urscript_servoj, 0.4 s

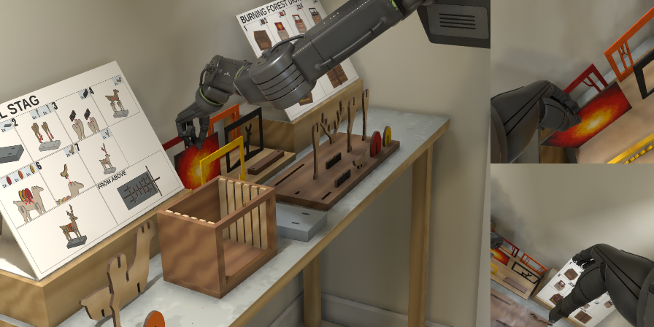R joints 126 27 -100 112 -95 81 -94, 474 -26 519, 0 0 -100, 100 0 0, 81, tips 13 -10 103, 18 89 104, 3 89 105, -11 90 102, -24 88 86. L joints 46 41 -65 83 30 -54 52, 600 234 133, 0 0 -100, -100 -5 0, 0, tips 13 -35 104, 20 -45 106, 5 -45 105, -8 -34 54, -18 -33 49. Torso joints 880. Base. Camera -469 1533 763, 54 -75 -38, -82 -57 -5
servoj([2.2044, 0.4690, -1.7430, 1.9608, -1.6500, 1.4113, -1.6431]) # right
rq_move(0) # right
set_thumb([0.013, -0.010, 0.103]) # right
set_index([0.018, 0.089, 0.104]) # right
set_middle([0.003, 0.089, 0.105]) # right
set_ring([-0.011, 0.090, 0.102]) # right
set_little([-0.024, 0.088, 0.086]) # right
servoj([0.8056, 0.7195, -1.1373, 1.4473, 0.5253, -0.9372, 0.9079]) # left
rq_move(255) # left
set_thumb([0.013, -0.035, 0.104]) # left
set_index([0.020, -0.045, 0.106]) # left
set_middle([0.005, -0.045, 0.105]) # left
set_ring([-0.008, -0.034, 0.054]) # left
set_little([-0.018, -0.033, 0.049]) # left
set_torso([0.880])
set_base([0.000, 0.000, 0.0000])

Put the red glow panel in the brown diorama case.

servoj([0.8106, 0.7227, -1.1348, 1.4558, 0.5307, -0.9464, 0.9056]) # left
set_thumb([0.018, -0.067, 0.085]) # left
set_index([0.015, -0.028, 0.097]) # left
set_middle([0.004, -0.030, 0.096]) # left
set_ring([-0.008, -0.034, 0.051]) # left
set_little([-0.017, -0.033, 0.045]) # left
set_base([0.000, 0.000, -0.0002])
